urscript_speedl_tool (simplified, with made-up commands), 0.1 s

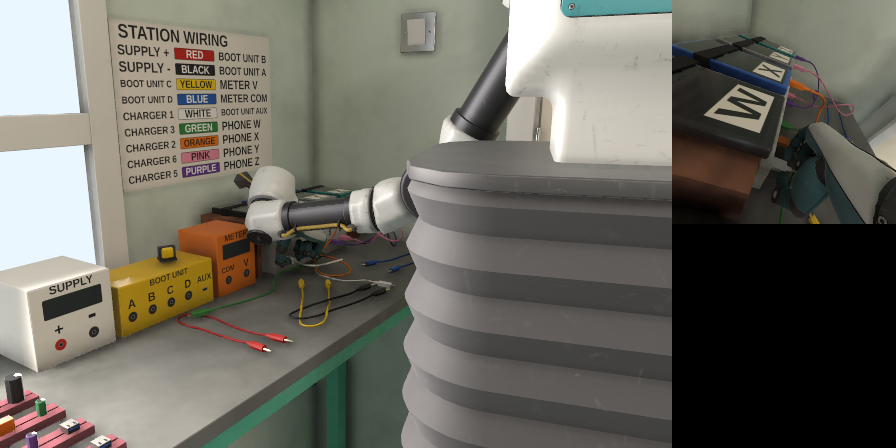R -88 340 1097, -19 95 25, 67 -6 74, 10, tips 16 29 106, 18 64 110, 7 44 63, -10 43 57, -22 41 52. Base. Camera 361, 0 23 97, 100 0 0

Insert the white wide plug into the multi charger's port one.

speedl(in_tool([-0.014, 0.001, -0.001, 0.05, 0.00, -0.15]), a=5)
rq_move(241)
set_thumb([0.000, -0.011, -0.007])
set_index([-0.002, 0.021, -0.005])
set_middle([0.000, 0.000, 0.000])
set_ring([0.000, 0.000, 0.000])
set_little([0.000, 0.000, 0.000])
set_base([0.000, 0.000, 0.00])
